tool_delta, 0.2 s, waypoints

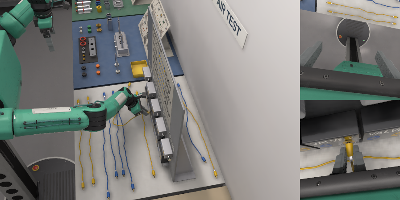R -22 1287 1020, 56 82 11, 19 0 -98, 13. L -414 752 989, 0 100 0, 19 0 -98, 110. Base. Camera 1355, 0 76 65, 100 0 0

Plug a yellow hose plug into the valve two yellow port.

R508501506500501501487 L502500500 B500500500
